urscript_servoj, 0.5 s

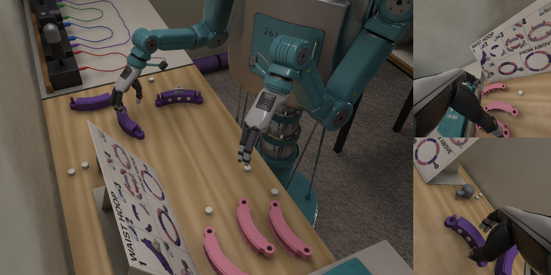R joints -17 13 32 123 25 -71 -1, 323 -438 81, 0 1 -100, 95 -30 -1, 54, tips 15 12 125, 21 81 126, 4 81 125. L joints 29 -10 -29 123 -17 -115 19, 440 64 262, 0 0 -100, -100 0 0, 96, tips 15 12 123, 21 -106 124, 4 -106 125. Torso joints 354. Base. Camera 1038 282 897, -61 -36 -70, -51 86 0
servoj([-0.2997, 0.2295, 0.5517, 2.1435, 0.4303, -1.2440, -0.0244]) # right
rq_move(112) # right
set_thumb([0.015, 0.012, 0.125]) # right
set_index([0.021, 0.081, 0.126]) # right
set_middle([0.004, 0.081, 0.125]) # right
servoj([0.5061, -0.1768, -0.4989, 2.1465, -0.2913, -2.0061, 0.3360]) # left
rq_move(0) # left
set_thumb([0.015, 0.012, 0.123]) # left
set_index([0.021, -0.106, 0.124]) # left
set_middle([0.004, -0.106, 0.125]) # left
set_torso([0.354])
set_base([0.000, 0.000, 0.0000])

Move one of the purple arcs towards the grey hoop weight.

servoj([-0.2143, 0.2431, 0.4695, 2.0876, 0.2438, -1.2621, 0.1981]) # right
rq_move(111) # right
set_base([0.000, 0.000, 0.0002])
